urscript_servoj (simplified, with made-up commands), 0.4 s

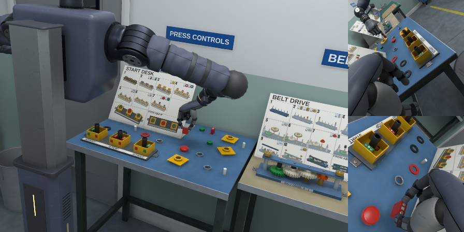R joints 48 64 -71 91 111 -61 -83, 444 -295 108, 1 0 -100, -5 100 0, 10, tips 15 30 124, 16 64 125, 7 45 63, -10 43 56, -22 42 51. L joints 31 72 -47 86 128 -81 -102, 398 359 171, -5 -26 -97, 16 95 -26, 19, tips 15 -23 125, 15 -70 125, 6 -43 74, -10 -41 66, -22 -39 59. Torso joints 789. Camera -843 -676 700, 88 30 -38, 36 -93 8
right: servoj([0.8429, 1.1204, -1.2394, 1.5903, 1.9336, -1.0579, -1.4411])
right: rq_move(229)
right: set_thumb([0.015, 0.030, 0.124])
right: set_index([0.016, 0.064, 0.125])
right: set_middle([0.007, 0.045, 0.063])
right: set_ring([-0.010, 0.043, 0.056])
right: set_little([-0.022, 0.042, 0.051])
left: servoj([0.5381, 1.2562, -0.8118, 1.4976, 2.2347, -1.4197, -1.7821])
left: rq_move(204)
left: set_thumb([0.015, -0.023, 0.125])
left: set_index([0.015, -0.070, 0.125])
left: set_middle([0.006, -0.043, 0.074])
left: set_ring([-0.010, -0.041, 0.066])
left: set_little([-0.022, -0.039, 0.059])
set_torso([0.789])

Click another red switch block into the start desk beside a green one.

right: servoj([0.8769, 1.0518, -1.2553, 1.6363, 1.8888, -1.2100, -1.5450])
right: rq_move(255)
right: set_thumb([0.018, 0.057, 0.113])
right: set_index([0.020, 0.039, 0.115])
right: set_ring([-0.010, 0.044, 0.055])
left: set_ring([-0.010, -0.040, 0.065])
left: set_little([-0.021, -0.039, 0.059])
